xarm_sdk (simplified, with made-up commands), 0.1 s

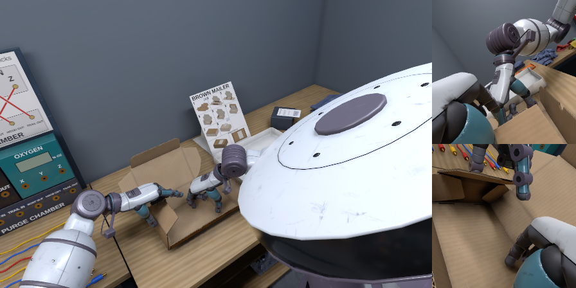R 666 -114 22, 1 0 -100, 77 63 0, 49, tips 22 11 153, 22 106 154, 9 54 93. L 677 31 103, 2 -47 -88, -3 88 -47, 74, tips 22 4 155, 21 -127 153, 9 -54 93. Base. Camera 16 202 808, 70 -42 -57, -56 -82 -9
right.set_servo_cartesian([666.3, -114.3, 22.3, 179.8, 0.5, 129.4])
right.set_gripper_position(347)
right.move_thumb(21.6, 11.0, 153.3)
right.move_index(21.7, 105.9, 154.1)
right.move_middle(8.6, 54.0, 93.1)
left.set_servo_cartesian([676.7, 31.1, 103.4, -152.1, 0.4, -178.0])
left.set_gripper_position(526)
left.move_thumb(21.8, 3.6, 154.7)
left.move_index(21.3, -126.6, 153.4)
left.move_middle(8.5, -54.4, 93.2)
base.move(0.0, 0.0, 0.0)

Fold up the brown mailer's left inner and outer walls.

right.set_servo_cartesian([665.6, -114.5, -1.6, 180.4, 0.2, 129.7])
right.set_gripper_position(367)
right.move_thumb(23.5, 10.0, 153.3)
right.move_index(23.4, 109.8, 154.8)
right.move_middle(8.7, 54.0, 93.2)
left.set_servo_cartesian([679.4, 53.0, 92.8, -151.6, 0.2, -178.0])
left.set_gripper_position(540)
left.move_thumb(21.1, 8.9, 153.4)
left.move_index(21.3, -117.0, 154.5)
left.move_middle(8.5, -54.5, 93.4)
base.move(0.1, -0.2, 0.0)
